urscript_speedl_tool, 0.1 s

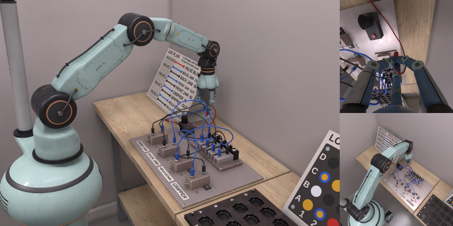R 155 617 1317, 2 100 -9, 97 -4 -23, 1, tips 0 -9 147, 8 3 147, -7 5 147. Camera 755, -1 44 90, 100 2 0

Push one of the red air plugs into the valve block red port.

speedl(in_tool([-0.006, 0.008, 0.022, -0.01, -0.02, 0.08]), a=5)
rq_move(254)
set_thumb([0.000, 0.000, 0.000])
set_index([0.000, 0.000, 0.000])
set_middle([0.000, 0.000, 0.000])
